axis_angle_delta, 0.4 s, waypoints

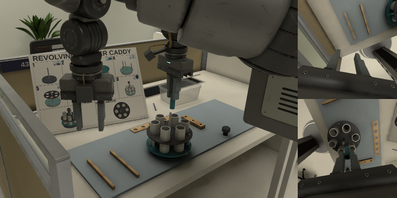R 452 -33 950, 0 0 -100, 98 -17 0, 15. L 451 271 955, 0 0 -100, -71 -71 0, 40. Base. Camera -41 581 1268, 64 -66 -39, -71 -70 3

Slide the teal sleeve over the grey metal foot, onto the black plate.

right position: -0.9 1.7 0.1; rotation: 0.95 -0.28 -0.11 0.5; gripper: 0.5
left position: 0.0 0.0 0.0; rotation: 0.74 0.37 -0.57 0.4
base: 0.0 0.0 -0.1
